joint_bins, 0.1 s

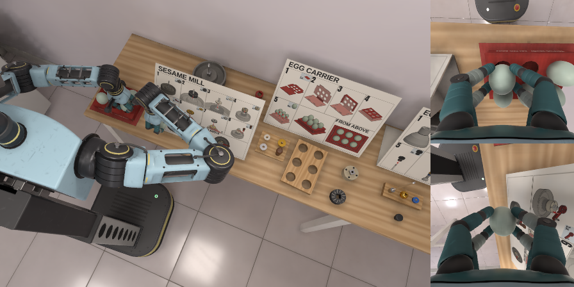R joints 43 65 -64 135 65 -90 75, 328 -205 140, 0 1 -100, 99 -16 0, 26, tips 19 -21 131, 19 22 131, -19 22 131, -19 -21 131. L joints 51 13 -79 95 52 -94 -17, 381 -19 74, 0 1 -100, 6 100 1, 22, tips 19 19 130, 19 -19 131, -19 -24 131, -19 24 131. Torso joints 824. Base. Camera -48 -544 1235, 31 10 -95, 30 -95 0

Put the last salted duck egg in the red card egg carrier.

128 128 128 128 128 128 128 26 128 128 128 128 128 128 128 128 128 128 128 128 128 128 128 128 128 128 128 17 128 128 128 128 128 128 128 128 128 128 128 128 128 128 128 128
